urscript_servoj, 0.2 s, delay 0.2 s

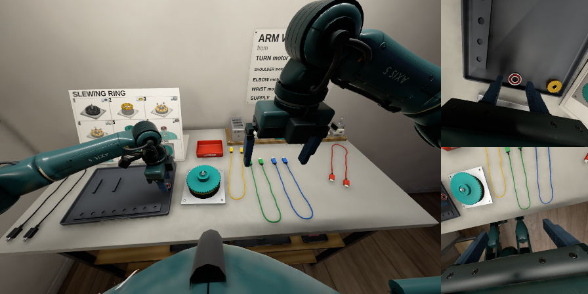R joints 95 39 -66 123 -71 110 -92, 327 -133 255, 0 0 -100, 0 -100 0, 110. L joints 70 43 -79 105 -105 91 -27, 440 172 35, 0 0 -100, 100 4 0, 47. Torso joints 407. Base. Camera 113 -5 482, 75 -4 -66, -6 -100 0
servoj([1.6599, 0.6837, -1.1451, 2.1507, -1.2325, 1.9275, -1.5979]) # right
rq_move(0) # right
servoj([1.2172, 0.7426, -1.3741, 1.8357, -1.8314, 1.5967, -0.4671]) # left
rq_move(147) # left
set_torso([0.407])
set_base([0.000, 0.000, 0.0000])

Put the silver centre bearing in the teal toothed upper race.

servoj([1.2020, 0.7428, -1.3820, 1.8278, -1.8468, 1.5798, -0.4730]) # left
rq_move(170) # left
set_base([0.000, 0.000, 0.0001])
